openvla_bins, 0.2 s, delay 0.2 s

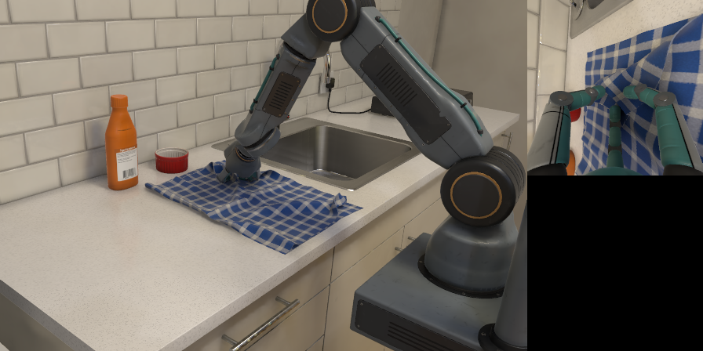R -77 -7 1346, -25 33 91, 14 94 -30, 30, tips 0 -25 145, 20 11 145, -19 11 145. Camera 1412, 5 -93 -36

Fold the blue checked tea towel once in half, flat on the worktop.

128 128 128 128 128 128 44 128 130 126 124 126 126 132 125 126
